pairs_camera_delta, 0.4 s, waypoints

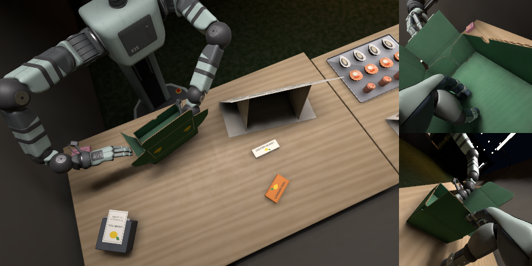R -318 86 870, 43 19 88, 84 -43 -32, 81, tips 12 -10 103, 18 87 105, 3 88 105, -11 88 102. L -121 11 1009, -4 27 96, 76 -61 20, 26, tips 12 -20 104, 18 -58 105, 3 -59 105, -11 -59 102. Base. Camera 1732, -6 -36 -93

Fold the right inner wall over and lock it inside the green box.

R: position x=+21 y=-10 z=+3 rotation rx=-0.3 ry=-0.5 rz=-4.1 grip=-2 thumb thumb_x=+0 thumb_y=+4 thumb_z=+1 index index_x=+0 index_y=+0 index_z=+0 middle middle_x=+0 middle_y=-3 middle_z=+0 ring ring_x=+0 ring_y=-3 ring_z=+0 | L: position x=+2 y=+2 z=+9 rotation rx=+1.1 ry=+0.3 rz=-0.3 grip=+7 thumb thumb_x=+0 thumb_y=+0 thumb_z=+1 index index_x=+0 index_y=+0 index_z=+0 middle middle_x=-1 middle_y=-13 middle_z=+5 ring ring_x=+0 ring_y=+0 ring_z=+0 | base forward=+0 left=+0 turn_left=+0.0
